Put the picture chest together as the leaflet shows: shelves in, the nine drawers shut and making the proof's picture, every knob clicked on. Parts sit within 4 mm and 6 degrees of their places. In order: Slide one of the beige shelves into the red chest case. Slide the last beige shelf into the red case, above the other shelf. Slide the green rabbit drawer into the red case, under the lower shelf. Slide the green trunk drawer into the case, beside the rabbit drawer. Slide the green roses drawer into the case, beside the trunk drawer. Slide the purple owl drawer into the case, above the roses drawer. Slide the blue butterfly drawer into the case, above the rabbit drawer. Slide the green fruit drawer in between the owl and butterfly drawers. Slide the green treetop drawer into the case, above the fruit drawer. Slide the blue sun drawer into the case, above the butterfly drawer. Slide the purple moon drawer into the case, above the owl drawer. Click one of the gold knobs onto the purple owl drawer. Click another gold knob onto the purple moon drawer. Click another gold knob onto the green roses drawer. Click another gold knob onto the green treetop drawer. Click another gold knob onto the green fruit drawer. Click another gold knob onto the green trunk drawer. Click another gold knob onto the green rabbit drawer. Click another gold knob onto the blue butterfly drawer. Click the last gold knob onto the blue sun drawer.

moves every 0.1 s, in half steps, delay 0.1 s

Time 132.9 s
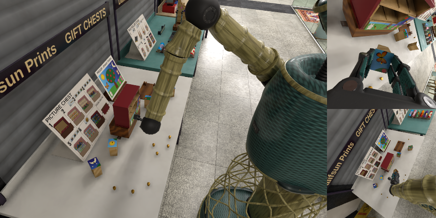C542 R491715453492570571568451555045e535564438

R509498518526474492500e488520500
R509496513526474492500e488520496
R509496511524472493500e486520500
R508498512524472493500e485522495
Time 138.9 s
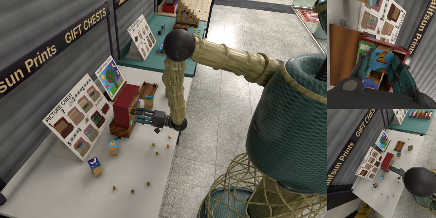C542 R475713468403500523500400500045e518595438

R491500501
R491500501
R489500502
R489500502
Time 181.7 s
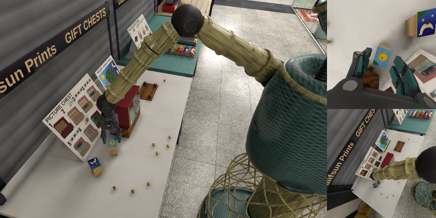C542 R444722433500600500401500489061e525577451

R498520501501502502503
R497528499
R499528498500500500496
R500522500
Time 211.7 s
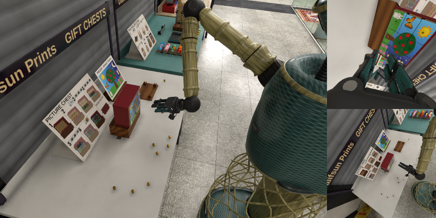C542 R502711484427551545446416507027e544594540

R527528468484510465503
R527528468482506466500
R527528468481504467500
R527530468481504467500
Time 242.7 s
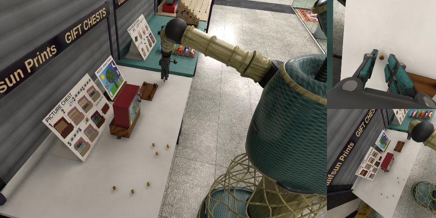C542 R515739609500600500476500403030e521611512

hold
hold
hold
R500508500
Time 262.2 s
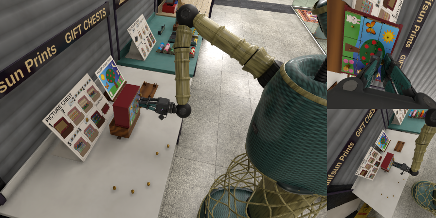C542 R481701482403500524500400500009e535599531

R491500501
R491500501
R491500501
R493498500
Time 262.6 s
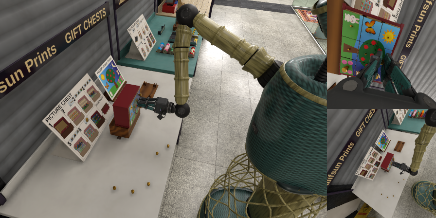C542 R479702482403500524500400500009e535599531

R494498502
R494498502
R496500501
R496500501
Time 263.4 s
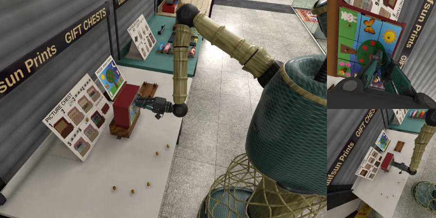C542 R476702483403500524500400500009e536598531

hold
R494500502
R493500500
R491500501
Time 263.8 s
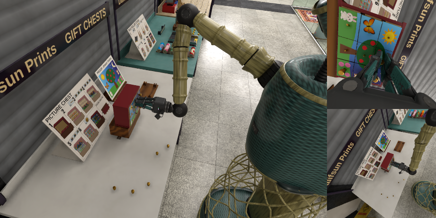C542 R476702483403500523500400500009e536598531

R489500502
R487500502
hold
R497500499
hold
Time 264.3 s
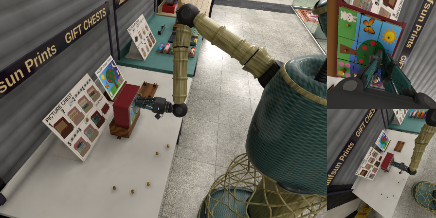C542 R476702483403500524500400500009e536598531

hold
R497500499
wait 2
R500498500
R502498499
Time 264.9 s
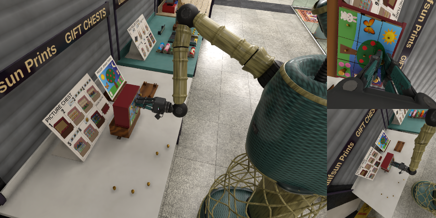C542 R476702483403500524500400500009e536598531

R503500498
R506500498
hold
hold
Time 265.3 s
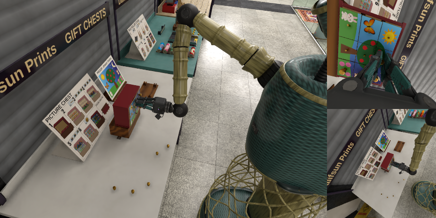C542 R477702483403500524500400500009e536598531

hold
R499500498
R497500499
R496500501
R494498502
R496498501
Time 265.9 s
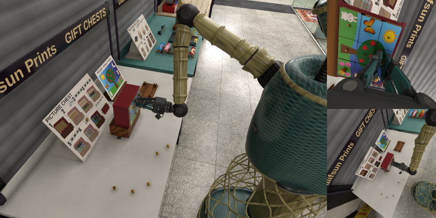C542 R476702483403500524500400500009e536598531

R500500500
hold
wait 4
R499498498500500500517
hold
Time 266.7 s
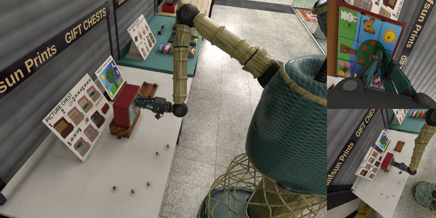C542 R476702483403500523500400500009e536598531

R501500497
R502500499
hold
hold
hold
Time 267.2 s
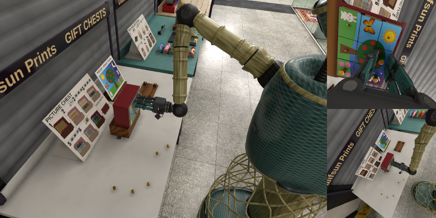C542 R476702483403500523500400500026e536598531

R523500492501500497500
R547502484498502494500
R549508473496506483500
R540516462493510471504
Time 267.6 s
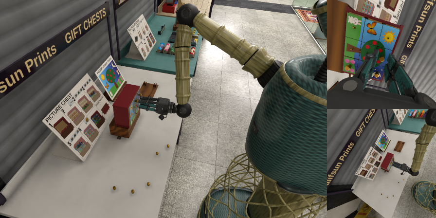C542 R481702481403502524498400501026e536598532

R530520454493508464500
R521524452493506464500
R519524452493504464500
R517524453492502462500
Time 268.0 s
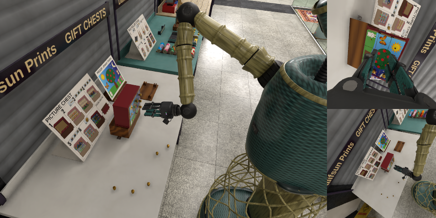C542 R488706472408527529474404506030e536596530

R517522453494500461500
R518522455494500461500
R516522456494500461500
R515522457494498461500
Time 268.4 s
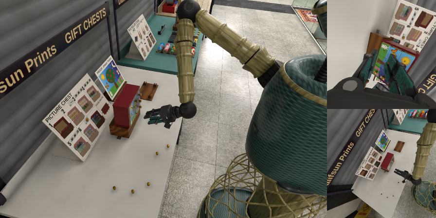C542 R492712462420553528448415511030e536592527

R515524457492498462500
R515524457492498462500
R515526457492498462500
R515526457492498462500
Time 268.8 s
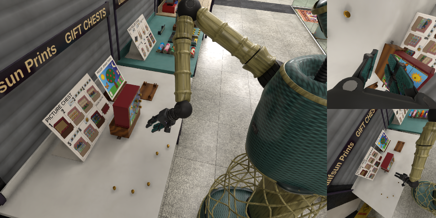C542 R496717453438575524426434515030e535588523

R516530458491500461500
R516532458489500462500
R514534460487500463500
R514538460486500464500
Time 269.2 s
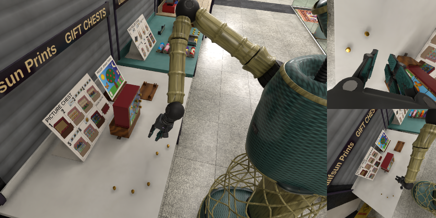C542 R499724443462591518411459518030e533588518

R515542461484500465500
R516544463482502466500
R512540471484502472500
R507536481488502479500
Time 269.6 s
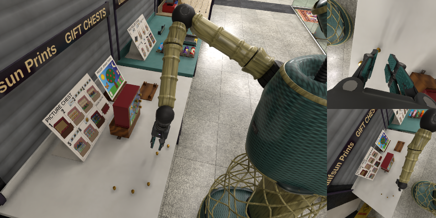C542 R503734433490599506403489522030e529595517

R504528492491502487500
R503522498493500490500
R502512499497500495500
hold
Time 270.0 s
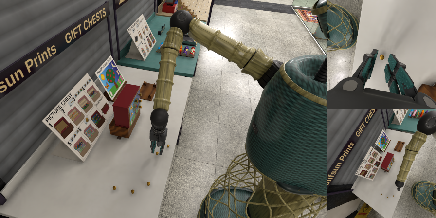C542 R504739431500600500403500523030e527603519

hold
hold
R498508501
R498518501500500500497
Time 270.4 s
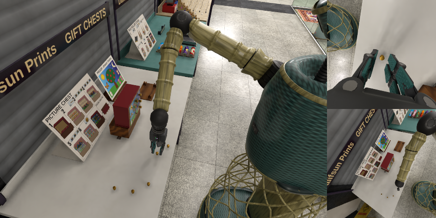C542 R504740431500600500403500523030e527603519

R498524501
R499522498500500500496
R502518499
R502512499
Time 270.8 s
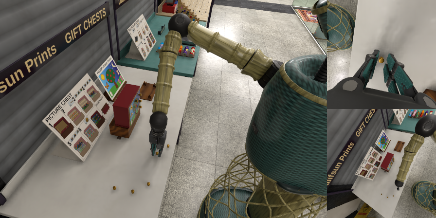C542 R503745431500600500403500523024e525606518

R500506500500500500497
R499504498
hold
hold
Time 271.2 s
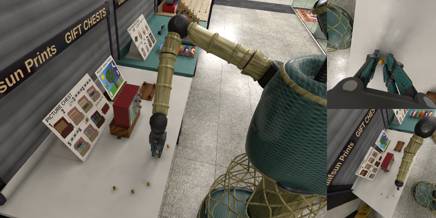C542 R503746431501600500403501523021e525608518

R500498500500500500479
hold
hold
hold
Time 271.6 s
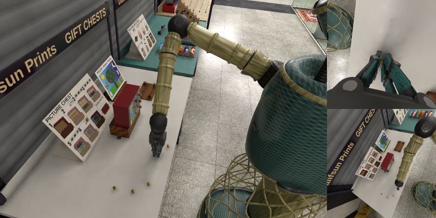C542 R503746431501600500403501523010e525608518

hold
hold
R501480502502500506500e508488509
R501458504503500512500
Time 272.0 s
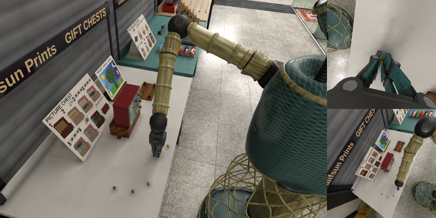C542 R503746431501600500403501523010e525608518

R495454515504500521500
R490460525508500531500
R489466534509500535500
R488470539509500535500
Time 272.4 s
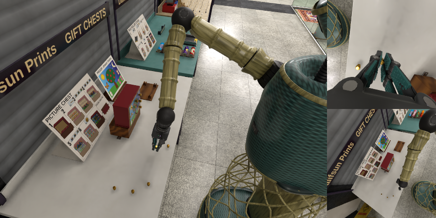C542 R502737435485599504404484523010e529599520

R485472543510500537500
R485476543510500537500
R485476543510500537500e513508530
R486478545510500537500
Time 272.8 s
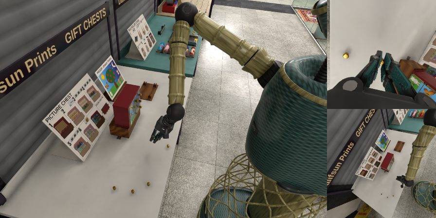C542 R499731444459591510412458521009e533595524

R488478544510500537500
R486478545510502537500
R485478546510502537500
R485480543510500537500
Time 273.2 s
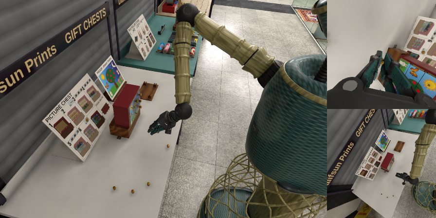C542 R496726454436575515427434518009e535598531

R485480546510500537500
R485480546510500537500
R485480546511500538500
R483482547511502538500
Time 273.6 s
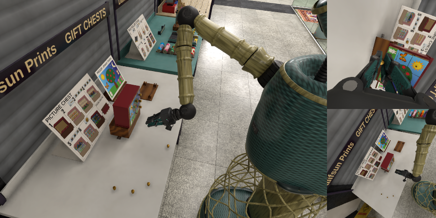C542 R492720465416551519450414512009e537602535

R480482546510502537500
R479482545510500537500
R480482542510500537500
R479484540510502537500
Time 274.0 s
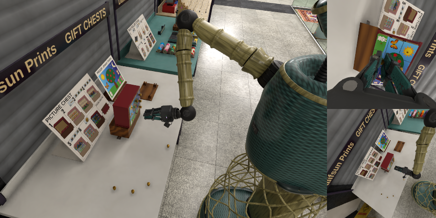C542 R488716475406525522476403506009e537607538

R477490534508502531500
R478492524507500524500
R479496516507500517500
R481498508505502511500
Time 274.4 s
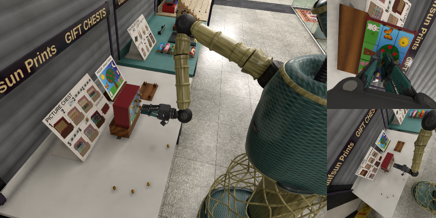C542 R483713481403504523497400501009e535613538

R489498502
hold
R500500500
hold
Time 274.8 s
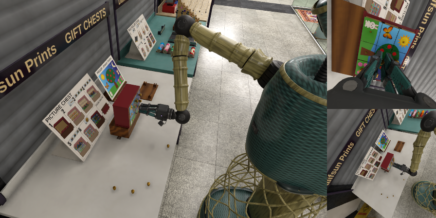C542 R481713482403500524500400500009e534614537

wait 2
R498500501
R494500502
R491500501
R491500501
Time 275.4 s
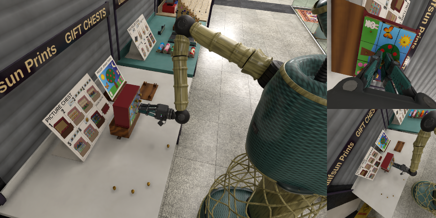C542 R480713482403500524500400500009e534614537

R491498501
R492498503
R492500503
R494500502
